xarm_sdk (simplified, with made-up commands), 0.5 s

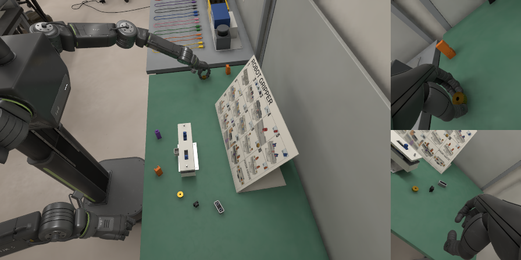R 359 -440 202, 0 0 -100, 100 1 0, 9, tips 15 24 91, 15 54 91, 5 37 62, -8 34 56, -18 33 50. L 674 375 17, 0 0 -100, -92 -39 0, 19, tips 13 -23 104, 20 -53 105, 6 -54 105, -8 -34 49, -18 -34 45. Base. Camera 614 -592 912, -2 56 -83, 100 -7 -7
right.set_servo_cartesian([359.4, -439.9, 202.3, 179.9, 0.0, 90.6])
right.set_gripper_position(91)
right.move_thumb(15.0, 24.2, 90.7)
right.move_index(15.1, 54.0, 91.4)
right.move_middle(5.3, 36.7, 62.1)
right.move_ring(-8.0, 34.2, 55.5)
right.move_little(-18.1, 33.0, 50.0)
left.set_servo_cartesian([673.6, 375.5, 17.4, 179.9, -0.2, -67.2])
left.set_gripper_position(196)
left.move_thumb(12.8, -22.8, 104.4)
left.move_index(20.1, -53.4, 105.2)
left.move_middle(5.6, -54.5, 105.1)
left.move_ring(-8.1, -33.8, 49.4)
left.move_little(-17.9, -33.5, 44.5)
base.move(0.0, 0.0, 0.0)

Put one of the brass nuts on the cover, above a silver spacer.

right.set_servo_cartesian([359.3, -439.9, 202.3, 180.0, -0.1, 90.6])
right.set_gripper_position(94)
right.move_thumb(15.1, 23.8, 90.7)
right.move_index(15.1, 53.9, 91.3)
right.move_middle(5.3, 36.4, 62.0)
right.move_ring(-8.0, 34.2, 55.6)
right.move_little(-17.8, 33.0, 49.5)
left.set_servo_cartesian([658.5, 326.1, 89.5, 180.0, -0.1, -75.3])
left.set_gripper_position(33)
left.move_thumb(13.9, -32.5, 102.2)
left.move_index(19.1, -49.0, 104.3)
left.move_middle(4.6, -49.5, 103.1)
left.move_ring(-8.1, -35.4, 47.4)
left.move_little(-17.9, -34.9, 43.0)
base.move(0.1, 0.0, 0.0)
